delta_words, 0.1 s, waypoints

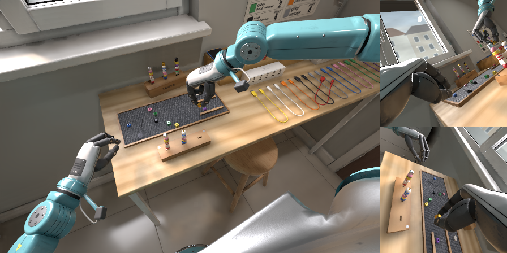R 28 402 395, 1 100 0, -96 0 28, 1, tips 16 34 124, 16 56 126, 7 45 66. L -223 466 279, 32 59 74, 0 79 -62, 2, tips 15 -38 124, 21 -55 125, 4 -56 125. Base. Camera 522, 0 80 60, 100 0 0

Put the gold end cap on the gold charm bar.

R left 30 up 10 near 60 ccw 3 close 1t501507498i501493497m500500499 L away 1 close 1t500500500i500500500m500500500 B500501500
